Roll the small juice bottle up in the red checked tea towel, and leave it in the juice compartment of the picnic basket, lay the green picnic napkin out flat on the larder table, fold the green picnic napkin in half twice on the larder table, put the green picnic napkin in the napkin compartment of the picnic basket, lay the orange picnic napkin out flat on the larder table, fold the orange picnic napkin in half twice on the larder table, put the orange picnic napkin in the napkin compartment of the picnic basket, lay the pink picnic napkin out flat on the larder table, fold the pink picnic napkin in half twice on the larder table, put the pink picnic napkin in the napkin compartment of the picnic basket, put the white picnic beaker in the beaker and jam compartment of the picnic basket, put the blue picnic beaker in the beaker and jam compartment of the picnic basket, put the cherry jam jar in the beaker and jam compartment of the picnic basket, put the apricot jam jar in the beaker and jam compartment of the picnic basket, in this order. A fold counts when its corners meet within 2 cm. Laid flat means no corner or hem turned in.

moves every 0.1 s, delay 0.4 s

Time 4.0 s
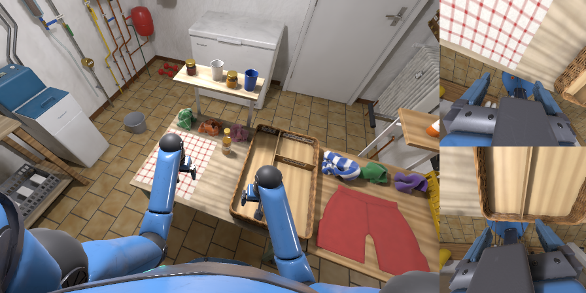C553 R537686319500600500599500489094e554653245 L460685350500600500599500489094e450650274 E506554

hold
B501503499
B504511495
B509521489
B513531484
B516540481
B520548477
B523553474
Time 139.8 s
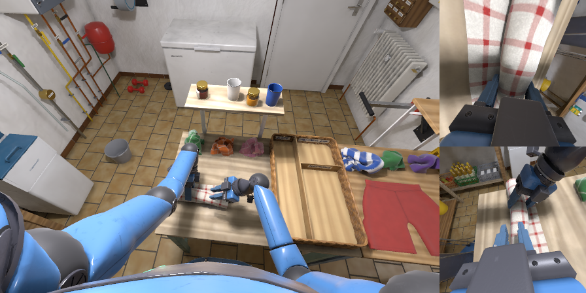C553 R492699335424565509511500599023e553652252 L465722342494583444491444418056e456637304 E506554

hold
hold
hold
hold
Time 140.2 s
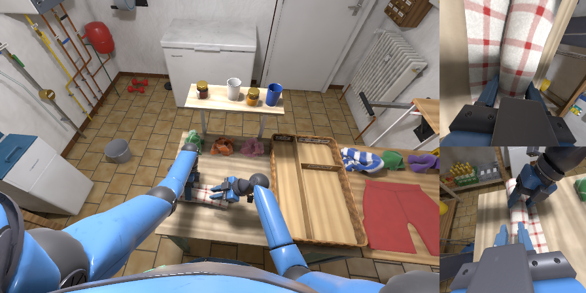C553 R492699335424565509511500599023e553652252 L465722342494583444491444418059e456637304 E506554

hold
L500503501
L500501502
L500497505501500500500
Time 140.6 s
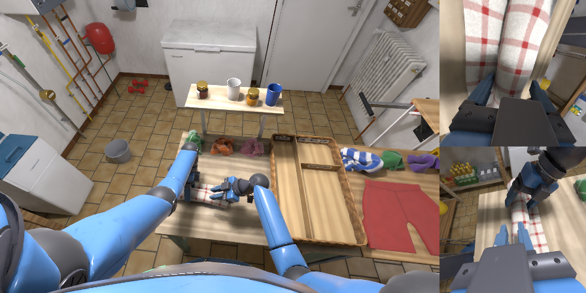C553 R492699335424565509511500599023e552652253 L465721343494583444491444418079e456637305 E506554

L500493507503500500500
L500491505507500499500
L500492502511500499500
L500493500514500499500
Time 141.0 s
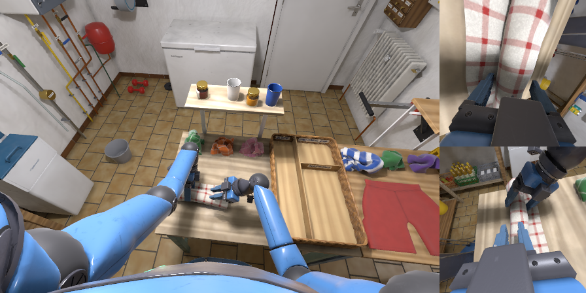C553 R492699335424565509511500599023e552652253 L465721343494583444491444418079e456637305 E506554

L500494499515500498500
L500496498516500498500
L500498498516500498500
L500499498515500498500
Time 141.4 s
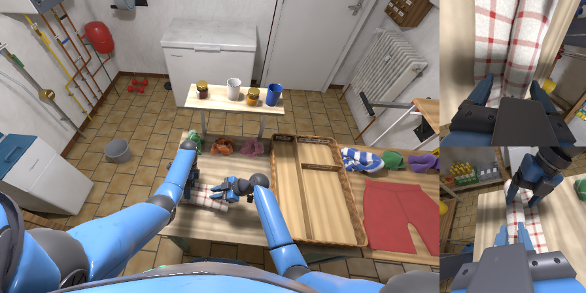C554 R492699335424565509511500599023e553652251 L465717345495588453490453412080e455642296 E506554

L499500498515500499500
L499500498516500499500
L500500497516500498500
L500500497516500498500
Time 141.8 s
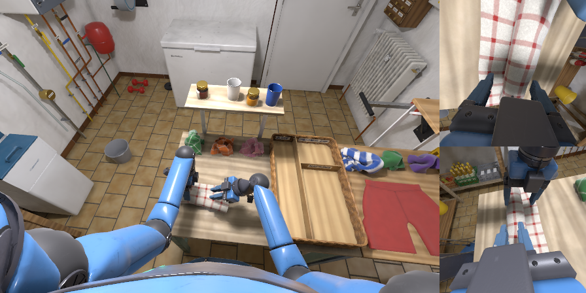C553 R492699335424565509511500599023e553652252 L465715345498597476489476404080e452649281 E506554

L500501497516500498500
L500502498516500498500
L500503498516500499500
L500504499516500499500
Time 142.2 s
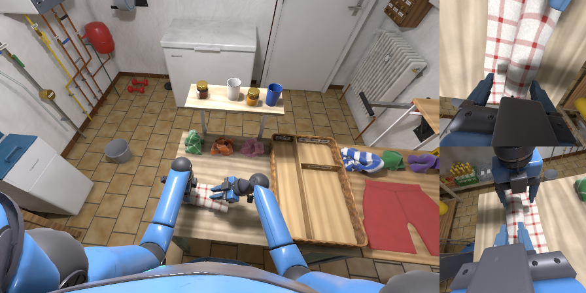C553 R492699335424565509511500599023e553652252 L465715344501600503489503401080e449652261 E506554

L500505501514500498500
L500507503512500498500
L500510505510500499500
L500511506
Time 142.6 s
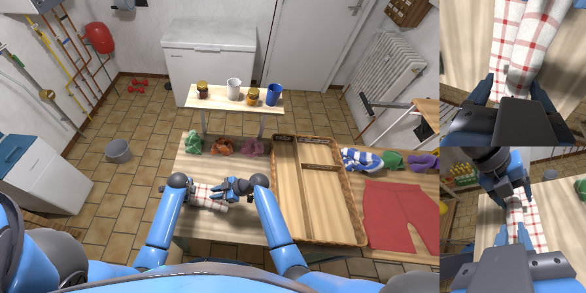C553 R492699335424565509511500599023e553652252 L465716343503597524489525404080e446653250 E506554

L501509506502500500500
L501506504
L500503502
hold
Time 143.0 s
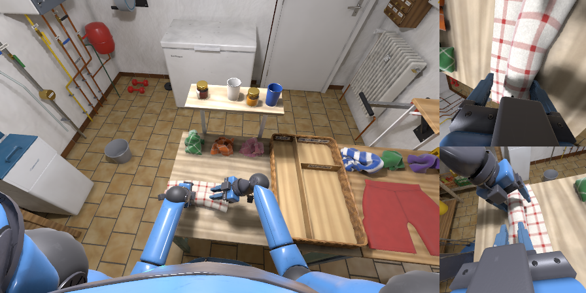C553 R492699335424565509511500599023e553652252 L465719344505591542490542410080e445652243 E506554

hold
hold
hold
L500501500500500500494
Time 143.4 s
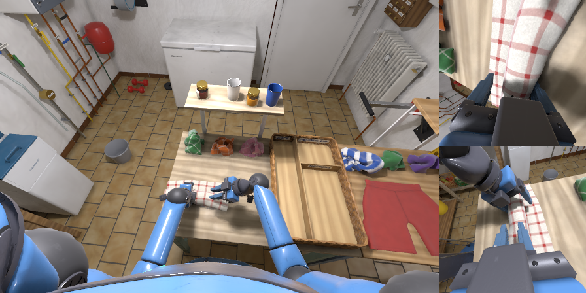C553 R492699335424565509511500599023e553652252 L465721345505590543490543410080e445652243 E506554

L501502499
hold
hold
hold
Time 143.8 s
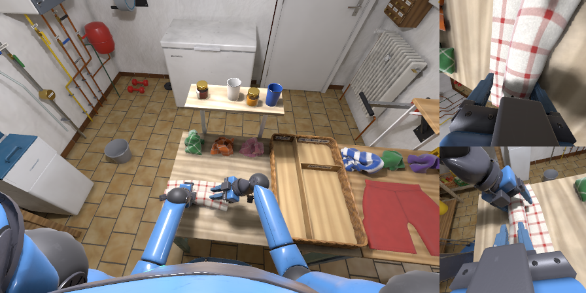C553 R492699335424565509511500599023e553652252 L465721345505590543490543411080e445652243 E506554

hold
hold
L500500500500499500494
hold
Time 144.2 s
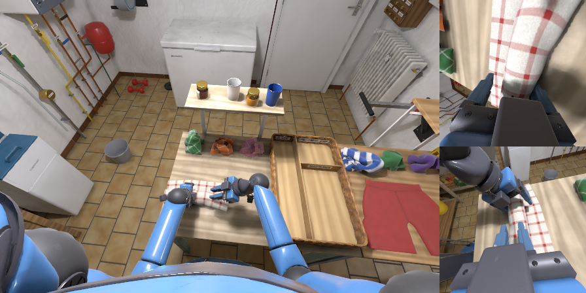C553 R492699335424565509511500599023e553652252 L465722345505590543490544411080e445652243 E506554

L500500500500500500494
hold
L500500500500500500494
hold
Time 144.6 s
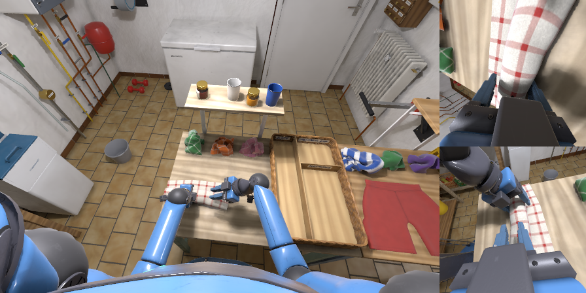C553 R492699335424565509511500599023e553652252 L465722345505590543491543410068e445652243 E506554

L500499500501500500494
hold
L500500501500500500494
hold
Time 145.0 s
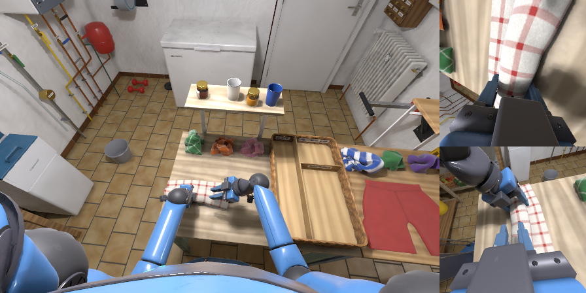C553 R492699335424565509511500599023e553652252 L465722345505590543490543410057e445652243 E506554

hold
L500500500497500500500
L500500500494500501500
L500500501491500501500
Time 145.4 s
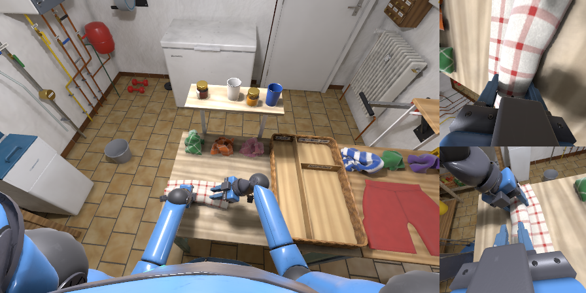C553 R492699335424565509511500599023e553652252 L465722345505590543490543410056e445652243 E506554

L500500500488500501500
L500500499485500501500
L500500499484500502500
L501500499483500502500
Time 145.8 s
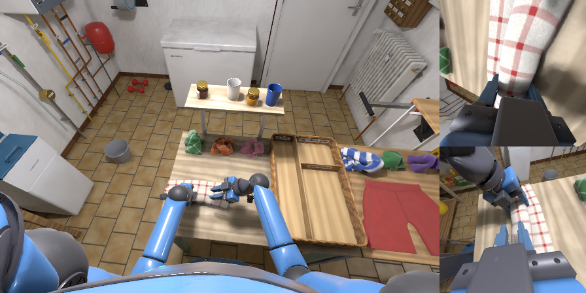C553 R492699335424565509511500599023e553652252 L465722345504593537490538408056e445652246 E506554

L501500499483500502500
L500500500483500502500
L500499500483500502500
L500499499483500501500
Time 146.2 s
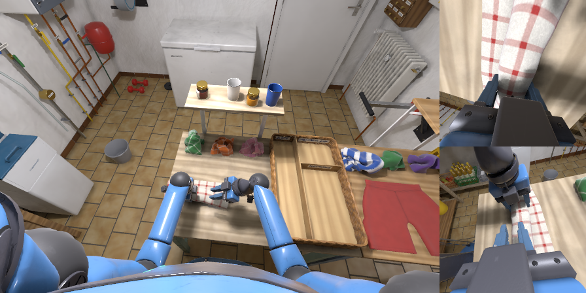C553 R492699335424565509511500599023e553652252 L465722345502599515489515402056e448653256 E506554

L499499500483500501500
L499499500483501502500
L500500500483501502500
L500500500484500502500
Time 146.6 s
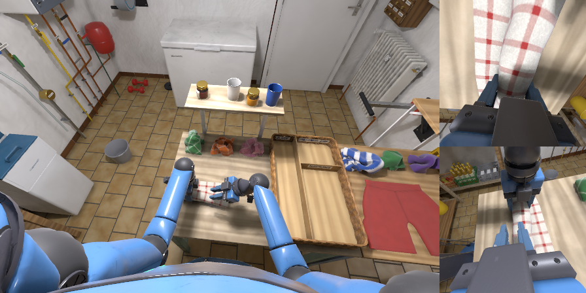C553 R492699335424565509511500599023e553652252 L465722345499599485490485402056e451650276 E506554

L500500500485500502500
L500500499487500501500
L500500499490500501500
L499499498493500501500
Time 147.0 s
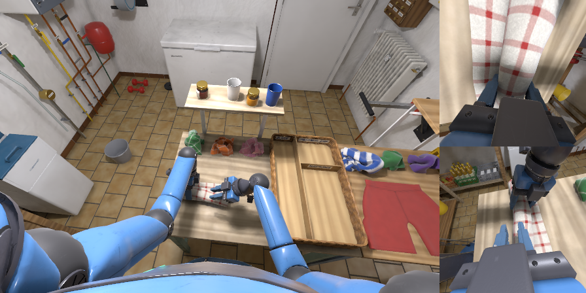C553 R492699335424565509511500599023e553652252 L465722345496593463489462408056e454646289 E506554

L499499498496500500500
hold
hold
hold
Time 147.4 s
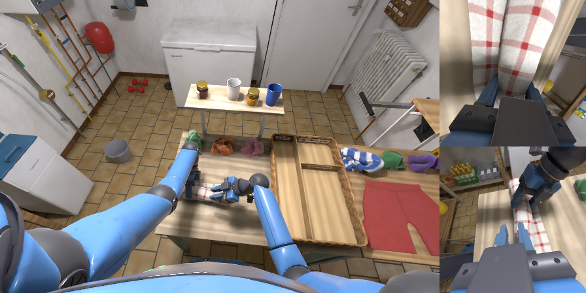C553 R492699335424565509511500599023e552652252 L465722345494584447491446416056e456637305 E506554

L500499500499500500524
hold
hold
hold
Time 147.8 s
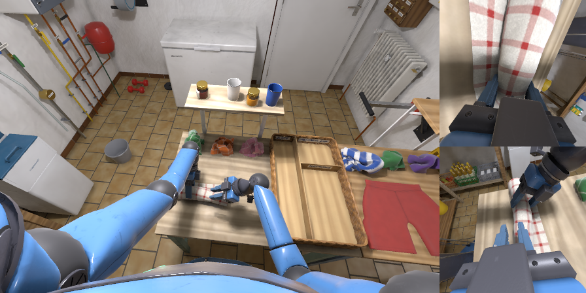C553 R492699335424565509511500599023e553652252 L465722345494583445491445417056e457635308 E506554

L500505500
hold
hold
hold
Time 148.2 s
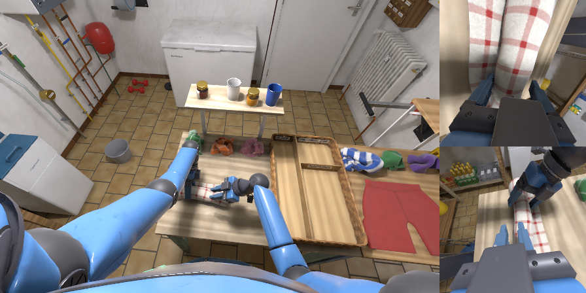C553 R491699335424565509511500599023e552652253 L465721346494583444491444418079e456634310 E506554

L500505500
L500504501
L500503502
L501499504501500500500
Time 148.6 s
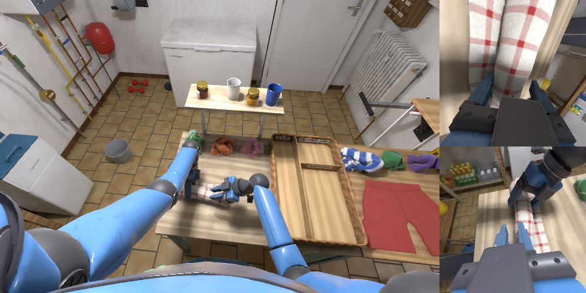C553 R492699335424565509511500599023e552652253 L465721346494583444491444418078e456635309 E506554

L501495506502500500500
L501492506505500499500
L501490504509500499500
L500491500512500499500
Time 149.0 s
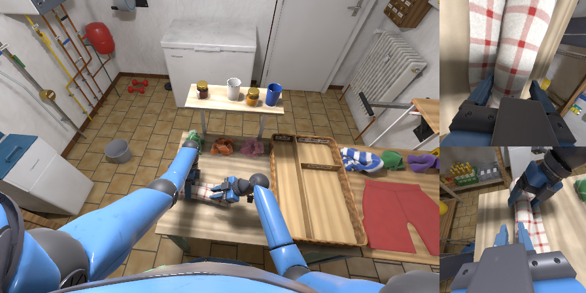C553 R492699335424565509511500599023e553652253 L465721346494583444491444418080e457634309 E506554

L500493499514500498500
L500496499516500498500
L500498499517500498500
L499499498517500498500
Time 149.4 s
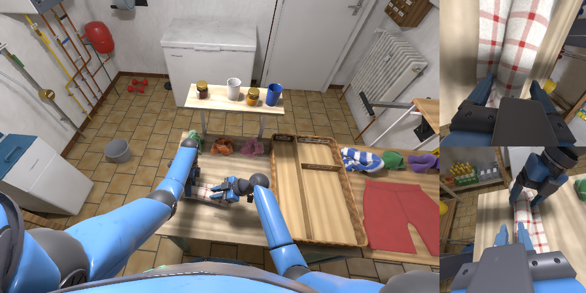C554 R492699335424565509511500599023e552652252 L466717348495588453490453412080e456639301 E506554

L499499498516500499500
L499499497516500499500
L500500497516500498500
L501501497516500498500
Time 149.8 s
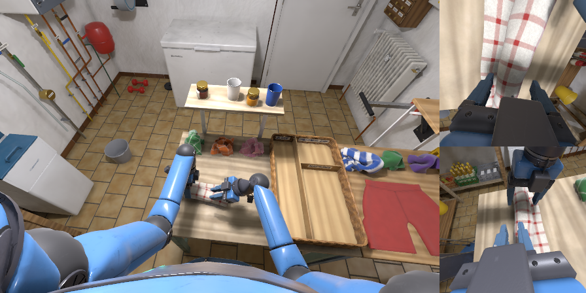C553 R492699335424565509511500599023e553652252 L466715347498597477489476403080e453647285 E506554

L500501497516500498500
L500501498516500498500
L500502499517500499500
L500503499516500499500
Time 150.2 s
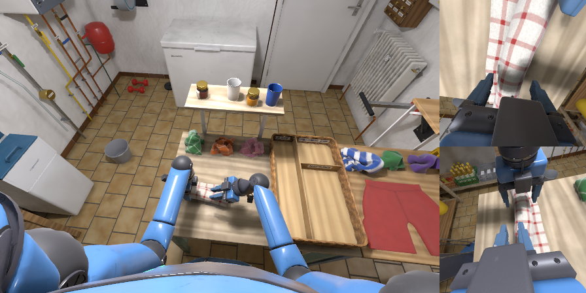C553 R492699335424565509511500599023e553652252 L465715346500600501489501401080e450651269 E506554

L500504500515500498500
L501506502513500498500
L501509503510500499500
L501510504506500500500
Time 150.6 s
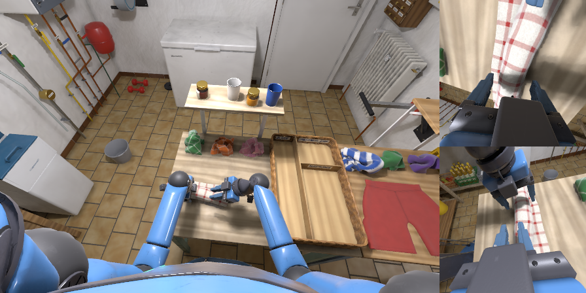C553 R492699335424565509511500599023e553652252 L465716345503596526489526404080e447653254 E506554

L501510505
L500507504
L500503502
hold
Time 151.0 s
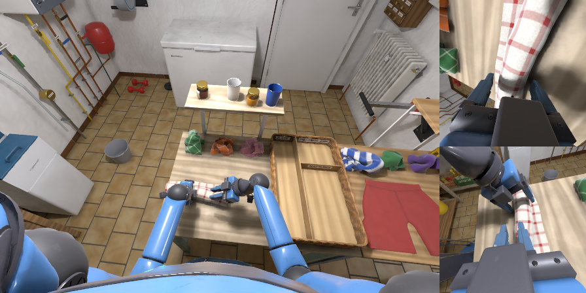C553 R492699335424565509511500599023e553652252 L466719347505590543490543410080e445652245 E506554

hold
hold
hold
L500501500500500499494
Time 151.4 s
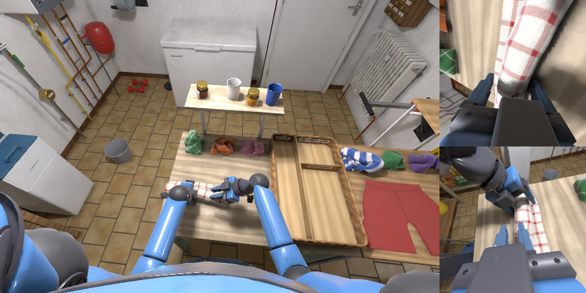C553 R492699335424565509511500599023e553652252 L466721348505590543490543411080e445652246 E506554

L499502501
hold
hold
L500500499500500500504
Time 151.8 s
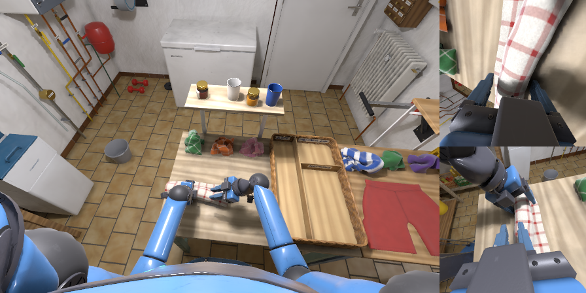C553 R492699335424565509511500599023e553652252 L466721348505590543490544411080e445652246 E506554

L500500500500500500504
L500500500500500500504
L500500500500500500504
L500500500500500500504
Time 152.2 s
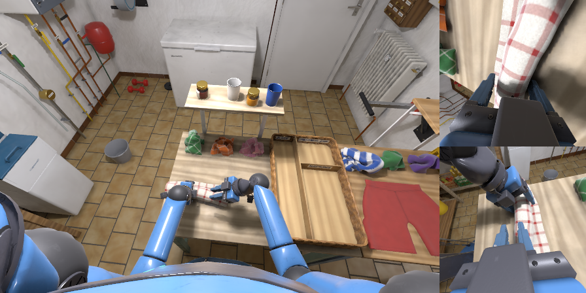C553 R492699335424565509511500599023e553652252 L466722348506590543490544411073e445652246 E506554

L500499500500500500504
L500499500500500500504
L500500500500500500504
hold
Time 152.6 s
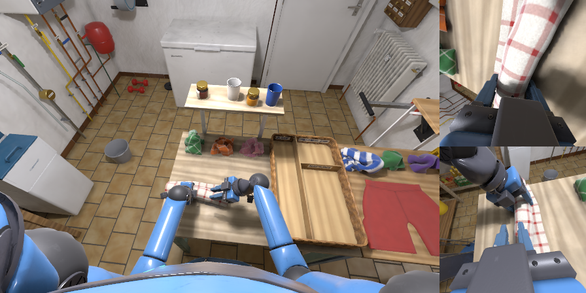C553 R492699335424565509511500599023e553652252 L466722348506590543490544411061e445652246 E506554

hold
hold
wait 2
L500499499499499501500
L499499499496499501500
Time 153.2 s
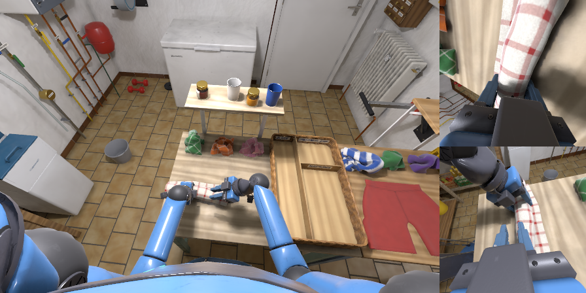C553 R492699335424565509511500599023e553652252 L466722348506590543490544411056e445652246 E506554

L499499500492500501500
L499499500489500501500
L499499500487500501500
L500499500485500502500
L500499499484500502500
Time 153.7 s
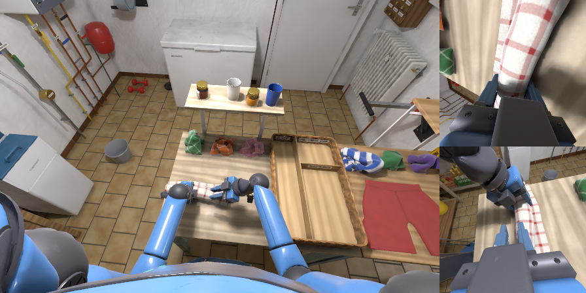C553 R492699335424565509511500599023e553652252 L465722348505592539490539409056e446652247 E506554

L500499499483500502500
L500499499483500502500
L500499498483500502500
L500499498483500501500
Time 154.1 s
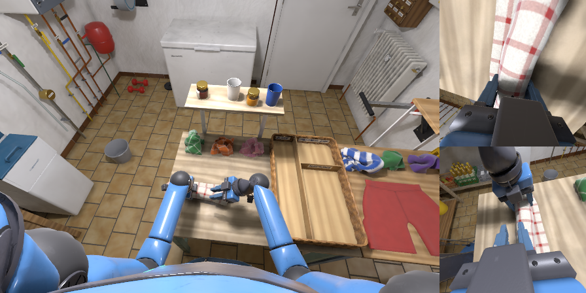C553 R492699335424565509511500599023e553652252 L465722348502598518490518402056e448653257 E506554

L500499499483500501500
L500499499483501502500
L500499499483501502500
L500499499484500502500
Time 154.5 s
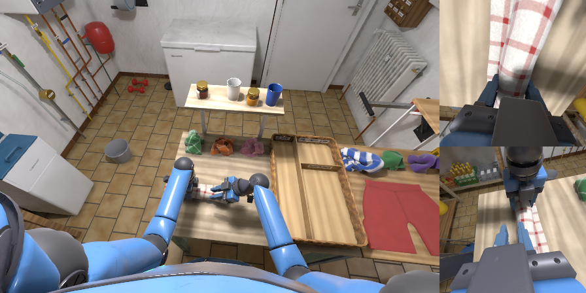C553 R492699335424565509511500599023e553652252 L465722347499600492490492401056e451651272 E506554

L499499499485500502500
L499498499486500501500
L500498499488500501500
L500498499491500501500
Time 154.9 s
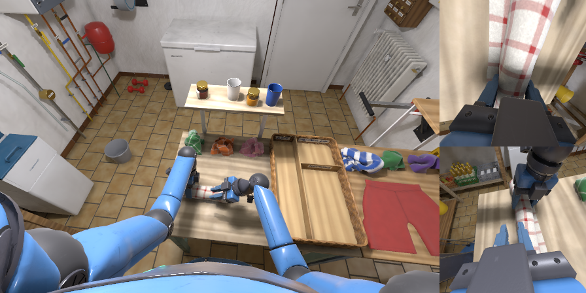C553 R492699335424565509511500599023e553652252 L465722347497594465490465407056e453646289 E506554

L500498499495500501500
L501498499498500500500
L501498499499500500500
hold
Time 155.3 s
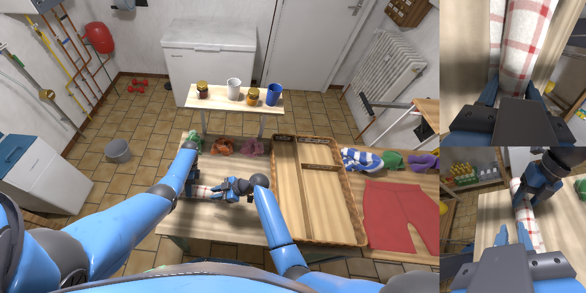C553 R492699335424565509511500599023e553652252 L465722347494585447491447416056e456637305 E506554

hold
hold
L500500500
hold
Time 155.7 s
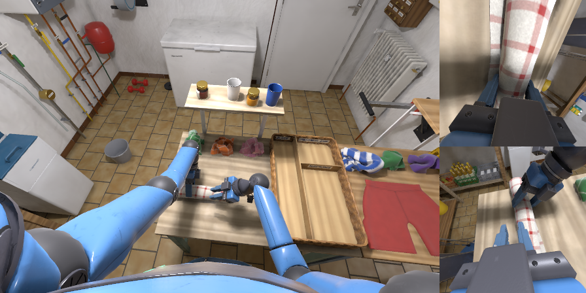C553 R492699335424565509511500599023e553652252 L465722346494583444491444418056e457633310 E506554

hold
hold
L500499500500500500524
hold
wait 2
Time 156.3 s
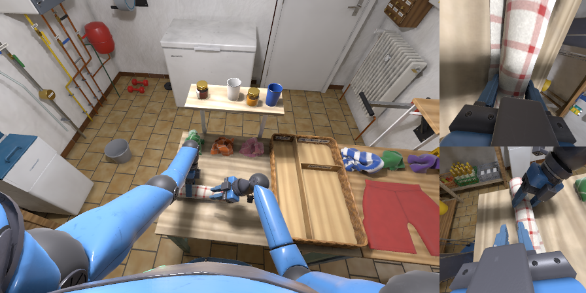C553 R492699335424565509511500599023e553652252 L465722347494583444491444418056e457632311 E506554

hold
hold
hold
hold
hold
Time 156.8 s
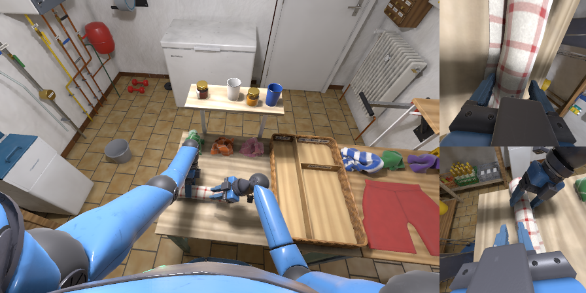C553 R492699335424565509511500599023e552652253 L465721347494583444491444418079e457633311 E506554

L500502500
L500500502
L500497505
L501493507503500500500
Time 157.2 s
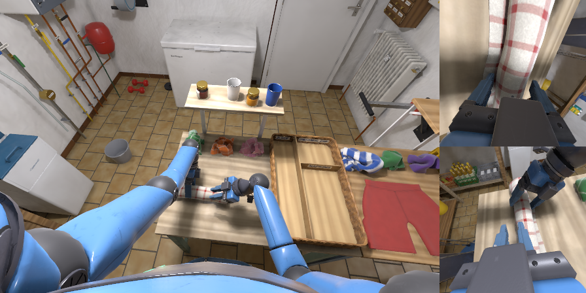C553 R492699335424565509511500599023e552652252 L465721347494583445491444417078e457633311 E506554

L501491506507500499500
L501492502510500499500
L500493500513500499500
L499495499515500498500
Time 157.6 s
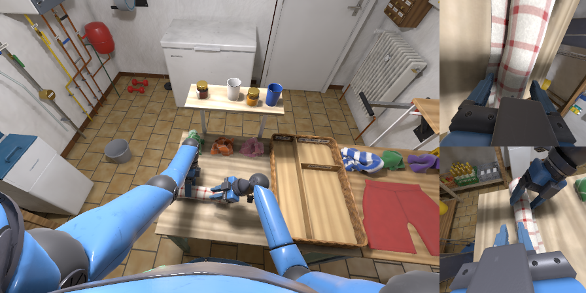C553 R492699335424565509511500599023e553652252 L465720348494583445491445417080e457632311 E506554

L499496499516500498500
L500498499516500499500
L500500498516500499500
L499500497517500498500
